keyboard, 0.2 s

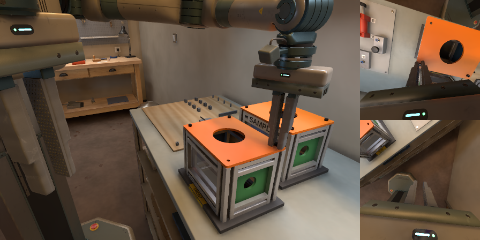R -152 149 193, 0 100 0, -32 0 -95, 20. L 210 238 402, 0 100 0, -71 0 70, 9. Base. Camera 422, -1 41 91, 100 3 0

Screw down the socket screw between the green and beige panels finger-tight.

L> e24 x9
